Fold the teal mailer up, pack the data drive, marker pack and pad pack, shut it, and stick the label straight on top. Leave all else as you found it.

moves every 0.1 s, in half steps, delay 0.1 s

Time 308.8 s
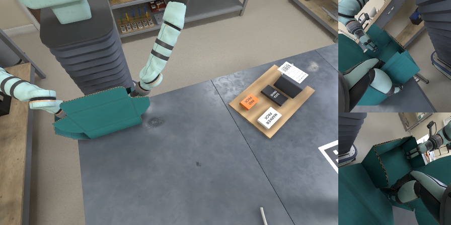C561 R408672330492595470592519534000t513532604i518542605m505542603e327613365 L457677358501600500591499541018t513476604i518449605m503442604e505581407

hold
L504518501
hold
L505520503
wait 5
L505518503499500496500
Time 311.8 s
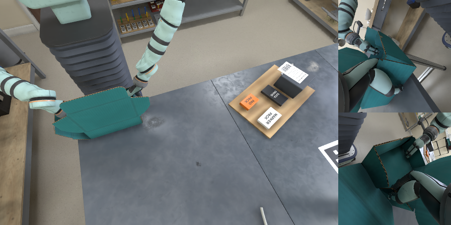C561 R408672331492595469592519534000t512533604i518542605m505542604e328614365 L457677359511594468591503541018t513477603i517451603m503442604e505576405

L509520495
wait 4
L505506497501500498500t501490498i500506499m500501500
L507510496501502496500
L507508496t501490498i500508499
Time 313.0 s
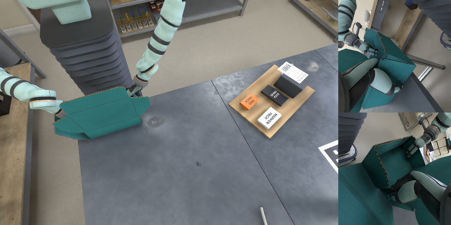C561 R408672331492595470592519534000t513532604i518542605m505542603e327614365 L457676359512594468592501538015t513475604i518450605m503444604e505575404

L504496499t500490497i499512496m500502500
L504494501499502498500i500514495
R491512498 L504494501
L506494500i499513496m500501500
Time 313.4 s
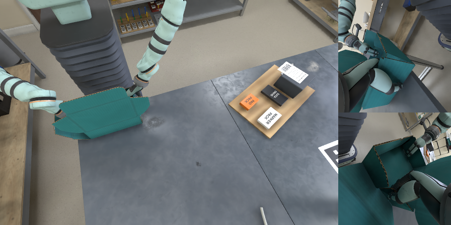C561 R408672330492595470592519533000t513532604i518542605m505542603e327614365 L458676359512594468593500536012t513472603i518450606m503446604e506574405

L507496502
L507496502t500494498
hold
L502498501t501496499
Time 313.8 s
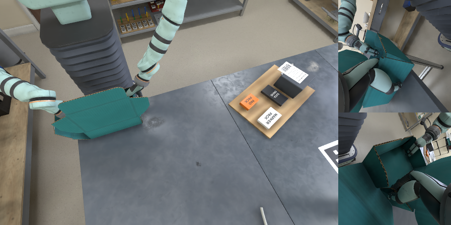C561 R408672330492595470592519533000t513532604i518542605m505542604e327614365 L459675359512594468593500536010t513470603i517449607m503446604e506573405

hold
Li500515494
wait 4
L503502503t500496499
L503506503
L504510501
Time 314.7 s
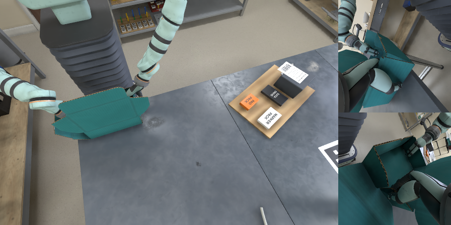C561 R408672330492595470592519534000t513533604i518542605m505542604e327614365 L459676359512594468593500536010t513471603i519449606m503446604e506574405

L504512501
L504516501499500498500
L506516500497500497500t501491497i499512496
R493514496 L508518500495500495500
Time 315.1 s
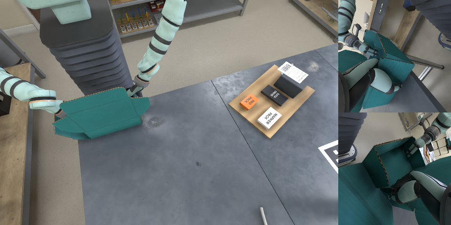C561 R408672331492595470592519534000t513533604i518542605m505543604e327613365 L458676359512594467593501536010t513472603i518451606m503446604e506575406

L508520500495500495500
L508520498495500495500
L509520495495498495500
R493516496 L511520495495498495500
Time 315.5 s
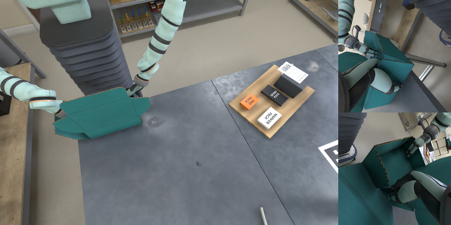C561 R408672331492595470592519534000t513533604i518542605m505543604e328613365 L458676359513592463594501535010t513472603i518451605m503446604e506575406

L511520493492500494500
L511518493492500494500
L511520493492498494500
L510520491492498494500
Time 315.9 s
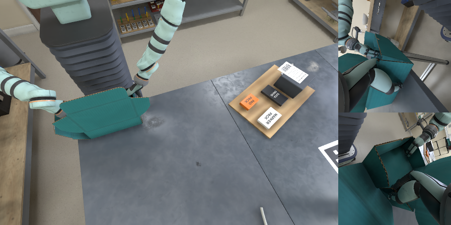C561 R408672331492595469592519534000t512533604i518542605m505542604e328614365 L458676359514590458594501535010t513472603i518452605m503446604e506575405

L512520491492500494500
L512518491490500494500
L512518491490500494500
L512520491491500496500
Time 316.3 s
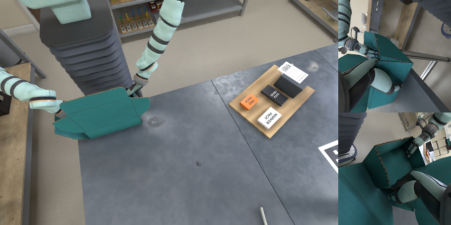C561 R408672331492595469592519534000t512533604i518542605m505542604e328614365 L458676358517588455594500535010t515472603i519453605m503446604e505575404

hold
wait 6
L511520493
hold
hold
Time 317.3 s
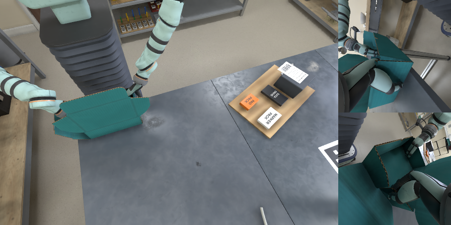C561 R408672331492595469592519534000t512533604i518542605m505543604e328614365 L458676358518587454593500536010t515472603i518453605m503446604e504575404

hold
Lt499494498i499507497
L511522493t498496499i499506498m500499500
L511524493t498497499i499505498
Lt498498500i499504499m500498501
L511524493
hold
L510524491t499498499i499503499
hold
Lt500498500
L508524492m500499500
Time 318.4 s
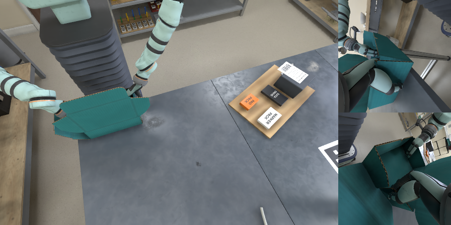C561 R408672331492595469592519534000t512533604i518542605m505543604e328614365 L458676358518587455593500536012t514474604i517454605m503444605e504575403

Li500502500
Lt500498499
hold
L511524493
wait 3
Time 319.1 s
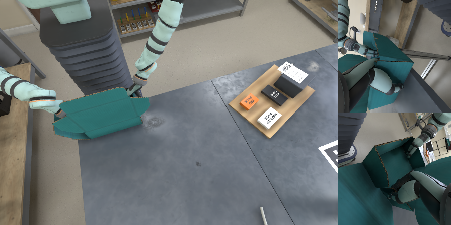C561 R408672331492595469592519534000t512533604i518542605m505543604e328614365 L458676358518587454593500536013t513475604i517455605m503444605e504575403

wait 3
Rt505531483i498480489m499493496 L511522495t500491498i500505498m500502499
R495514495 L512518497t501481494i499511495m500506498
Rt504530484i498481489m499494496 L512514497t503473489i499516492m500508497
Rm499494497 L510512497i499517491
R495512495t504529485i499481490 L508508500t503474488i499518491m500505498
L508504500i499519491
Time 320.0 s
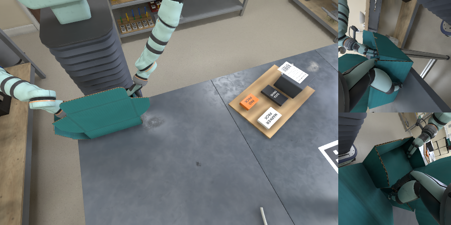C561 R408672331492595470592519534000t512533604i517542605m505543603e327614365 L458676358519587455593498536006t514471604i517455605m503451602e504574403

Rt504528485 Lm500503500
R497512495 Lt502475488
R497512490 L507506496
R500512485 L510506489
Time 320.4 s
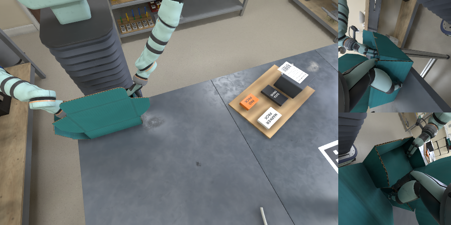C561 R408672331492595470592519534000t512533604i517543605m504543603e327614365 L459676358520587454593498537004t514471604i517455605m503453602e504574403

R501512481 L511506487
R501512479 L510506485
R500512477 L508506483
R500512477 L508506483
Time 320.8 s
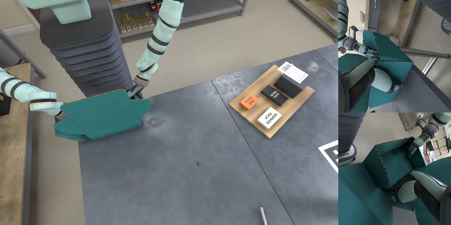C561 R409672328492595470592519534000t512533604i517543605m504543603e329613364 L460676355519587454593499536004t514471604i517455605m503453603e504575403

R500512477 L508506483
R500512475 L509504481
R500512475 L509504481
R500512477 L508506483
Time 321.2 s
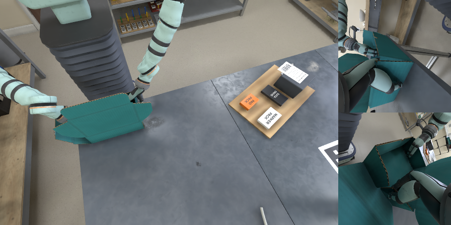C561 R410672325492595470592519534000t512533604i517543605m504543603e332612363 L461676352519587454593499536004t514471604i517455605m503453603e504575403

R498512478 L508506485
R498512478 L508504485
R498512478 L507506486
R497512480 L505506488
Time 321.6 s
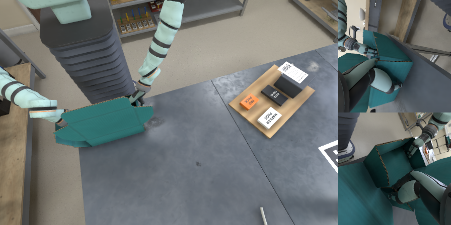C561 R411672322492595470592519534000t512533604i517543605m504543603e335611361 L463676348519587454593499536004t514471604i517455605m503453603e504576403

R496512485 L504504493
hold
hold
hold
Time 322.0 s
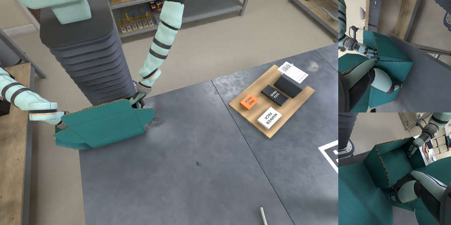C561 R412672320492595470592519534000t513533604i517543605m504543603e336610361 L463676347519587454593499536004t514471604i517455605m503453603e503577403

R492510494t502515495i500490496m500497499
R493506496t500499500i500499500m500499500
R493504496i500501500m500501500
R493502498t500498500i499501500m500501500
R488498503500504500500t500498500i499501499m500502500
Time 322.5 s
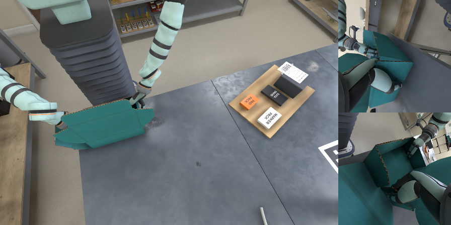C561 R412672319491595470592519534001t513532604i517546606m504545604e336610361 L463676346519587454593499536004t513471604i517455605m503453603e504577403

R486496508500508500500t500497500i499501499m500502500
R485494512498510501500t500492500i500509499m500509500
R484496517499510502500t500487500i500516498m500515499
R485496521501510502500i501516497m500517499
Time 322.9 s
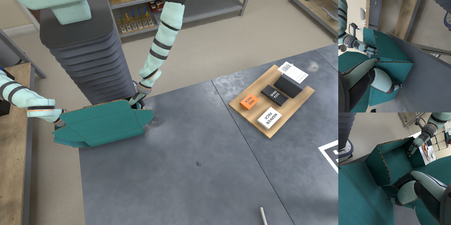C561 R409671322489595470594519528013t513527604i517553606m504552605e332611362 L463676346518587454593499536004t513470603i517455605m503453603e504577404

R489494522500508500500t500492500i501508499m500510500
R492496523500506500500i501501501m500501501
R493496521500506500500i500497501
R493496521
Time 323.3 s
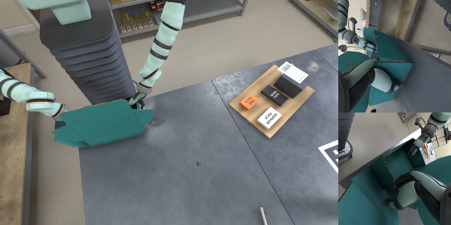C561 R406671326487595471595520522033t512518604i518564605m504564605e327613364 L463676346518587453593500536004t513471603i517455605m503453603e504577404

R495498520500504500500
hold
hold
Lm501503498
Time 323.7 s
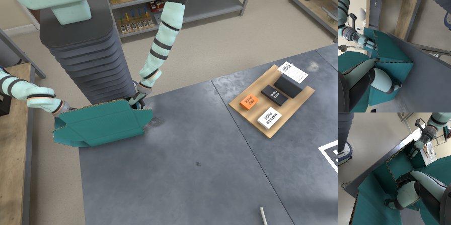C561 R405671329487595471596520520032t512517604i517562605m504562605e325614366 L463676346518587453593500536004t513471603i517455605m503453603e504577404

hold
R501496502
hold
R502498506500502500500
R501498512500506500500
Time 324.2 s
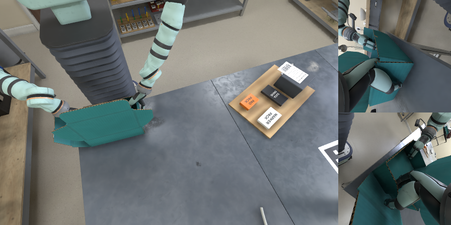C561 R406670329487595471596520520032t512517604i517562605m504562605e325614366 L463676346518587453593500536004t513471603i517455605m504453602e504577404

R500496516500508500500
R500494516500508500500
R502494514500506500500
R500498506500504500500
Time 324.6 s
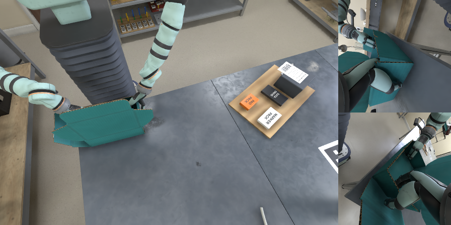C561 R406670332485595472597520514032t512517604i517562605m504562605e324615367 L463676346518587453593500536004t513471603i517455605m504453602e504577404

R501498502 L501504504496500499500
hold
hold
hold
hold
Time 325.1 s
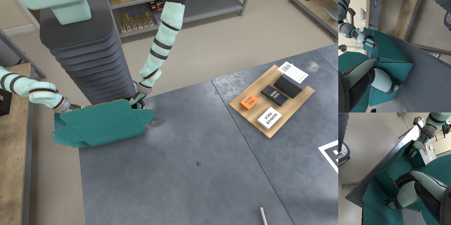C561 R406670333485595472597520513032t512517604i517562605m504562605e324615368 L463676346518587453593499536004t513471603i517455605m504453602e504577404

R503498503 Lt504476489i499520490
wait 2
R501498502
hold
Rt500502500i500499500m500498500
Rt500504500i500497500m500495500
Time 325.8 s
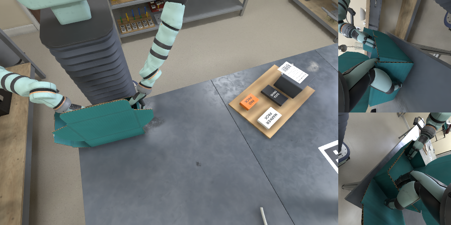C561 R406670333485595472597520513032t512517604i517562605m504562605e324615368 L463676346518586453593499536004t513471604i517455605m504453602e504577404

Ri500497500
Rt500504500i500496500m500495500
Rt500504500m500495500
Ri500497500m500495500
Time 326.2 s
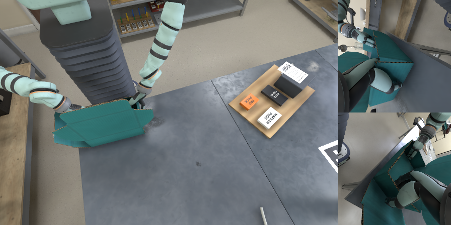C561 R406670333485595472597520513023t513521604i517558605m504556605e324615368 L463676346518586453593499536004t513471604i517455605m504453602e504577404

Rt500504500i500497500m499495500
Ri500497500m499495500
Rt500504500i500497500m500495500
Rt500504500i500497500m500495500
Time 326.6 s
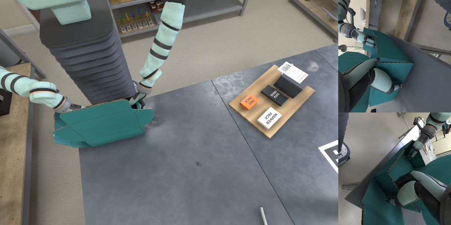C561 R406670333485595472597520513015t513525604i517555605m503550605e324615368 L463676346518586453593499536004t513471604i517455605m504453602e504577404

Rt500504500i500497500m500495500
Rt500504500i500497500m500495500
Rt500504500i500496500m500495500
Rt500504500
